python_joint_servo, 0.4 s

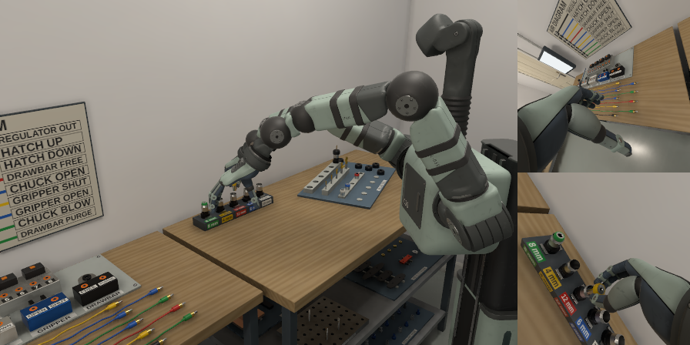R joints 120 7 -45 72 -26 -13 30, 609 -487 986, -2 0 -100, 83 -56 -2, 13, tips 13 24 104, 21 50 105, 5 50 105, -8 37 47. L joints 154 1 32 91 32 -26 0, 570 72 1155, 0 0 -100, -100 0 0, 81, tips 13 10 103, 18 -89 104, 3 -89 105, -11 -90 102. Torso joints 741. Base. Camera 508 998 1579, 1 -94 -35, -100 0 -3
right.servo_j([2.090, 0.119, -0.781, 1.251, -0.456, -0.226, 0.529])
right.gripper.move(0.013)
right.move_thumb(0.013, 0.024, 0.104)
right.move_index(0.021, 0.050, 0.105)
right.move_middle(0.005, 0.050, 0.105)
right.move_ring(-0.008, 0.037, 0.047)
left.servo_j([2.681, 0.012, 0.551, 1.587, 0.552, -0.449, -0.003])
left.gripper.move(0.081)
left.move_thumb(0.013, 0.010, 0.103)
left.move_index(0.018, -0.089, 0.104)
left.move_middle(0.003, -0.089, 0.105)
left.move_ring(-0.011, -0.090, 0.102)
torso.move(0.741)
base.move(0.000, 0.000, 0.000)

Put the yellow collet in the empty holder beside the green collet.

right.servo_j([1.966, 0.186, -0.696, 0.938, -0.488, -0.333, 0.508])
right.gripper.move(0.000)
right.move_thumb(0.013, 0.034, 0.101)
right.move_index(0.020, 0.043, 0.104)
right.move_middle(0.005, 0.046, 0.103)
left.servo_j([2.683, 0.013, 0.551, 1.590, 0.553, -0.449, -0.003])
